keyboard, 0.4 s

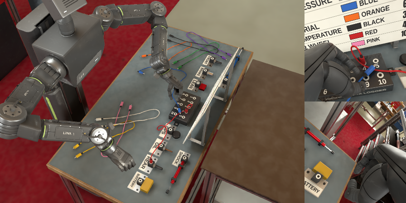R -141 1183 629, 0 100 0, 89 0 -47, 5, tips 15 26 91, 15 52 92, 5 37 62, -8 34 56, -18 32 50. L 73 1288 1050, -10 90 -43, -98 0 22, 8, tips 13 -25 104, 13 -54 105, 5 -36 62, -9 -34 56, -18 -33 50. Base. Camera 1381, -2 78 63, 100 3 0

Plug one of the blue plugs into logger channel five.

R> x1 L> d12 f8 s11 k5 q14
